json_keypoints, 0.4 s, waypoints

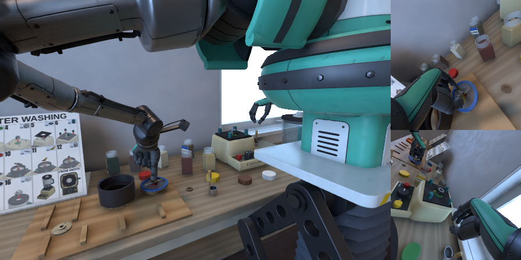R 539 -271 150, 12 24 -96, 42 87 26, 10, tips 15 35 124, 21 59 125, 4 60 125, -12 60 122, -27 62 109. L 369 288 61, 0 0 -100, -100 2 0, 16, tips 15 -25 125, 15 -69 125, 6 -44 74, -10 -40 66, -21 -39 59. Base. Camera -214 372 343, 90 -36 -24, -38 -92 -3
{"right": {"points": [525.4, -299.0, 265.9, 533.2, -283.4, 146.2, 545.7, -257.8, 154.0], "thumb": [15.2, 34.7, 124.4], "index": [20.8, 59.0, 125.3], "middle": [3.8, 59.6, 125.3], "ring": [-12.3, 59.8, 122.0], "little": [-27.2, 61.6, 109.2]}, "left": {"points": [369.0, 288.3, 181.4, 350.6, 288.7, 61.4, 386.6, 288.0, 61.3], "thumb": [14.9, -25.2, 124.6], "index": [15.3, -69.0, 125.1], "middle": [6.3, -43.5, 74.0], "ring": [-10.1, -40.0, 66.1], "little": [-21.4, -39.1, 59.4]}, "base": [0.0, 0.0, 0.000]}

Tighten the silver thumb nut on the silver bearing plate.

{"right": {"points": [525.4, -299.0, 265.9, 533.1, -283.5, 146.2, 545.7, -257.7, 154.0], "thumb": [15.1, 34.7, 124.5], "index": [20.8, 59.1, 125.0], "middle": [3.8, 59.4, 125.0], "ring": [-12.4, 59.8, 122.1], "little": [-27.3, 61.5, 109.2]}, "left": {"points": [369.8, 286.8, 180.4, 352.9, 280.5, 60.4, 385.5, 294.6, 60.3], "thumb": [14.8, -25.6, 124.7], "index": [15.1, -68.1, 125.0], "middle": [6.2, -43.3, 74.2], "little": [-21.4, -39.1, 59.3]}}
